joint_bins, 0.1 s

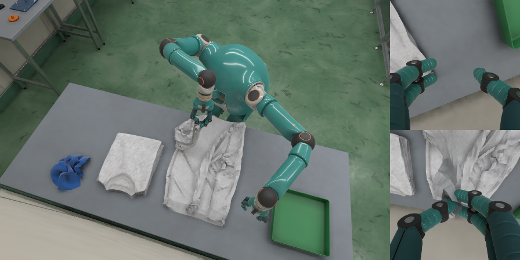R joints 147 23 -72 77 -74 89 130, 415 183 340, 26 19 -95, -75 65 -8, 0, tips 0 -5 143, 12 6 146, -12 6 145. L joints 80 106 -58 76 -78 87 89, 455 618 161, 6 6 -100, -9 99 6, 49, tips 0 34 146, 12 -32 146, -12 -33 147. Torso joints 405. Base. Camera 755 558 1218, -30 -36 -88, -78 62 1

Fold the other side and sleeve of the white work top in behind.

128 128 128 129 128 128 129 0 128 128 128 128 128 128 128 128 128 128 128 128 128 128 128 128 100 128 128 128 128 128 128 128 128 128 128 128 128 128
